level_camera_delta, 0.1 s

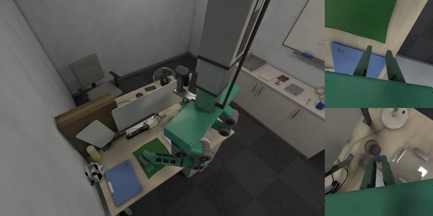R 243 1218 1054, 7 85 53, 99 0 -13, 16. L -130 1323 488, -2 100 3, 58 4 -81, 36. Base. Camera 2219, -1 75 66, 100 1 0

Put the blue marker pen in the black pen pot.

R498500507500500500485 L500500500 B500500500
